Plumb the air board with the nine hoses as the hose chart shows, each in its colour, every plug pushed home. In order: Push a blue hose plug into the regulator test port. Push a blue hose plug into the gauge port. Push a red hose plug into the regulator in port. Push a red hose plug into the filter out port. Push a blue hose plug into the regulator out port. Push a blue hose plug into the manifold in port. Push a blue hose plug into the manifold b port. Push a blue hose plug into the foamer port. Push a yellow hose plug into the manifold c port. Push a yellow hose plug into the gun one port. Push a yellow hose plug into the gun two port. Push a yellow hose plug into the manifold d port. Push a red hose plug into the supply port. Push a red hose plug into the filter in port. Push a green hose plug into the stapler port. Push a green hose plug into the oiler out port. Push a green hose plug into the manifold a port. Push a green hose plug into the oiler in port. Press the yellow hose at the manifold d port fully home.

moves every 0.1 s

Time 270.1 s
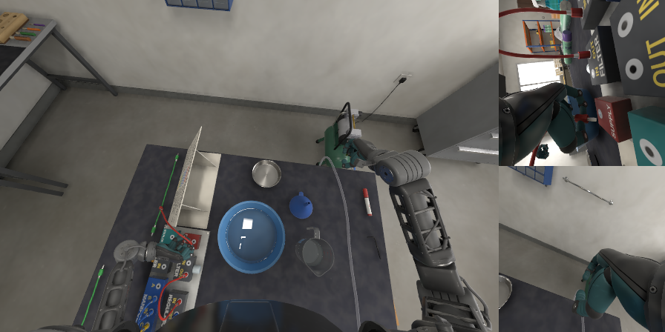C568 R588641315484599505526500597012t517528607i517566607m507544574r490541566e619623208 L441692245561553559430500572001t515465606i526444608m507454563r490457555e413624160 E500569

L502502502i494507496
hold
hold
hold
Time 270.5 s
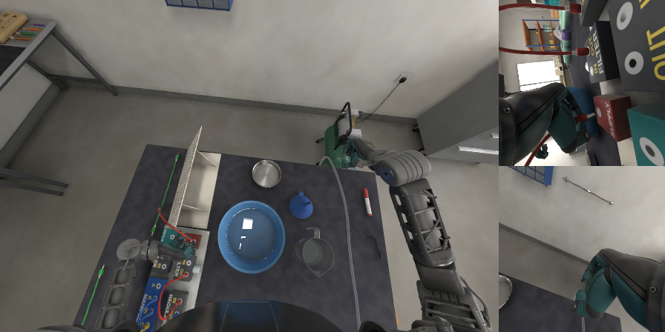C568 R588641315484599505526500597012t517528607i517566607m507544574r490541566e619623208 L441692246561553559430500572002t517466606i518442608m507454562r490457555e413625160 E500569

L502503499
L503506497
L503506497
L501505499
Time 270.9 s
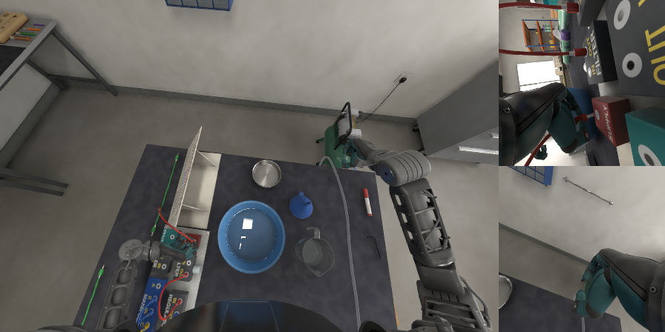C568 R588641315484599504526500597012t517528607i517566607m507544574r490541566e619623208 L442694245561553559430500572002t517466606i518442608m507454562r490457555e414625160 E500569

L500504500
L499503501
L496502499
L493502497t501490495i502510494m500500501r500500501
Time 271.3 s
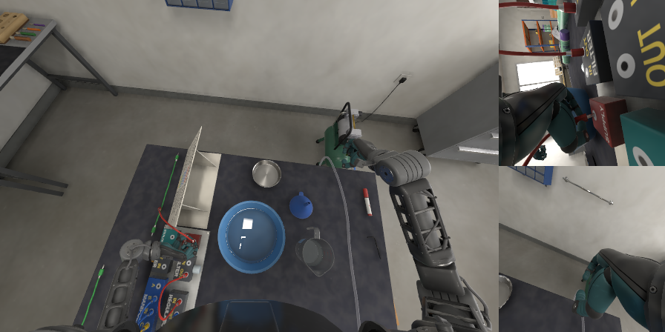C568 R588641315484599505526500597012t517528607i517566607m507544574r490541566e619623208 L442695245561553559430500572002t517466606i518442608m507454562r490457555e414625160 E500569

L494502498t501491496i502509495
hold
Lt502489495i502511494
Lt502487494i503513493
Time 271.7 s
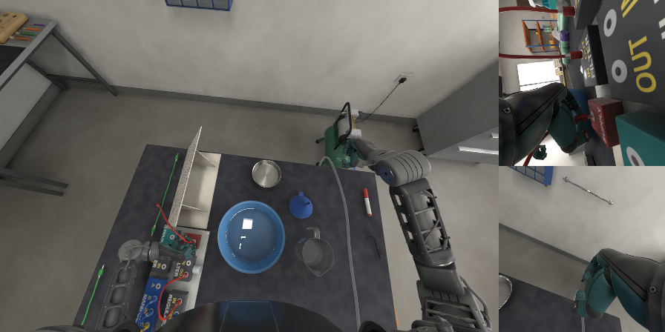C568 R588641315484599505526500597012t517528607i517566607m507544574r490541566e619623208 L441696244561553559430501572002t517466606i518442608m507454563r490457556e413625161 E500569

Lt502486492i503515491
Lt502484491i503516490
Lt503482490i504518489
Lt503482489i504519487
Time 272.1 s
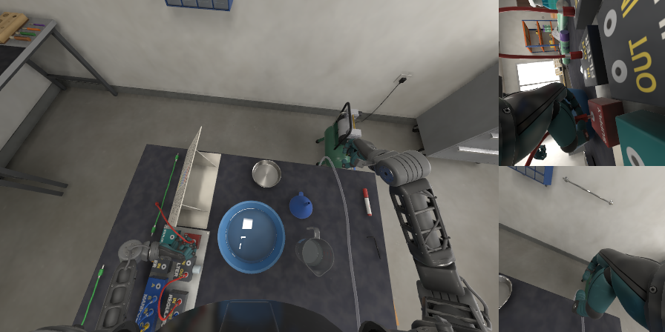C568 R588641315484599505526500597012t517528607i517566607m507544574r490541566e619623208 L441696244561553559430501572002t517465606i519442609m507454563r490457556e413625161 E500569

hold
L499502499
L499504499
L499508498
